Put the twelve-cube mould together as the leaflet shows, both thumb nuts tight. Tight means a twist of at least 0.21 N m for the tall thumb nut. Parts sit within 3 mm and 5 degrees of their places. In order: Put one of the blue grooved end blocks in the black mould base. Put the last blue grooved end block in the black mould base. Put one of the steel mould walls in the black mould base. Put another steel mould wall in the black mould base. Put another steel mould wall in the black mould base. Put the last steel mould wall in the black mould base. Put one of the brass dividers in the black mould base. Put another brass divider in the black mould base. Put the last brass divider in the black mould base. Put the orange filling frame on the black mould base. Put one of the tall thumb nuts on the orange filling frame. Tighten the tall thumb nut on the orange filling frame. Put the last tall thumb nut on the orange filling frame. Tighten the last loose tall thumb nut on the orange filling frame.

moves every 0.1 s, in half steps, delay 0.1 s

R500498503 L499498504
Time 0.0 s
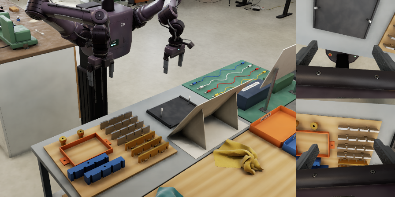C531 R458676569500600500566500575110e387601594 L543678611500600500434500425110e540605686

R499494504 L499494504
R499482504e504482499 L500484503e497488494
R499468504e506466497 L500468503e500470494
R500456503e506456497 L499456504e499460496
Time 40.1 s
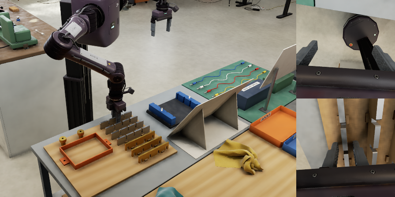C531 R474736573500600500562499422028e418624546 L528650665500600501429501430110e513566739

hold
hold
hold
hold
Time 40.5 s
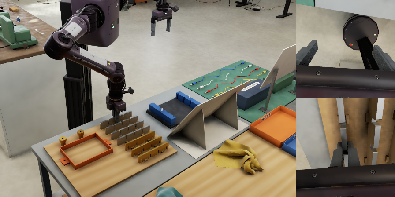C531 R474735573500600500562499422008e418624546 L528650665500600501429501430110e513566739

R499496501
R499488501
R499476501
R500456503
R499440504
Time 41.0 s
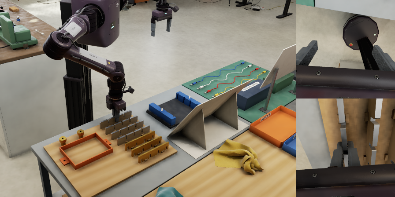C531 R474733573500600500562499422008e417624546 L528650665500600501429501430110e513566739

R499444504
R499460504
R500478503
hold
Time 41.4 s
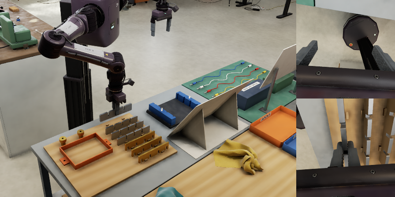C531 R474723573500600500562499422008e411624548 L528650665500600501429501430110e513566739

hold
hold
R503486508
R512474514
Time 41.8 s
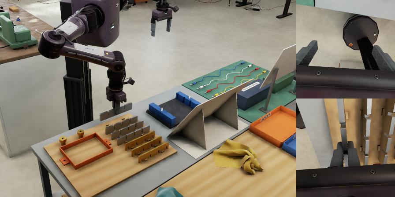C531 R474722573500600500562500422008e411624548 L528650665500600501429501430110e513566739

R531472525501498499500
R550478540
R567486554
R580492564
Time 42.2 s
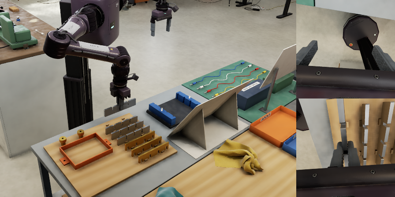C531 R481718578501600500563500422008e420623545 L528650665500600501429501430110e513566739

R584498565501498499500
R583498567
R584496565
R587494565501498496500
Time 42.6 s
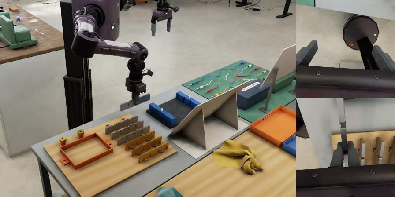C531 R500718591501600501564500423008e448621545 L528650665500600501429501430110e513566739

R587494565
R586494567
R583494564501500499500
R577494558501498499500
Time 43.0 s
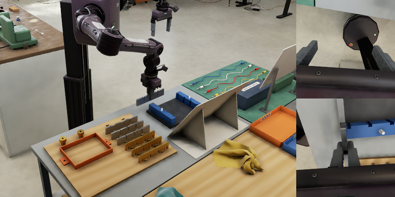C531 R521718607502600502564500423008e476622557 L528650665500600501429501430110e513566739

R567494551
R557498547
R544504538
R533508529
